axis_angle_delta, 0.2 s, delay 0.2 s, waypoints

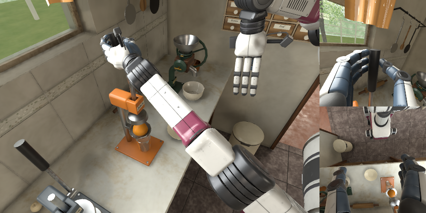R 467 -142 460, -22 1 -98, 0 100 1, 126, tips 0 -75 145, 23 74 147, 0 74 147, -23 74 147. L 910 -39 539, 85 -52 3, -52 -85 11, 22, tips 0 24 146, 23 -16 147, 0 -16 148, -23 -16 147. Camera 472 409 804, 37 -62 -69, -88 -48 -5

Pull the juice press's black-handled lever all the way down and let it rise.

right position: 0.0 0.0 -0.1
left position: -0.7 0.2 0.0; rotation: 0.95 0.22 -0.23 0.2; gripper: 0.6; thumb: 0.0 -1.7 -0.8; index: 0.0 1.1 -0.4; middle: 0.0 1.1 -0.4; ring: 0.0 0.9 -0.4
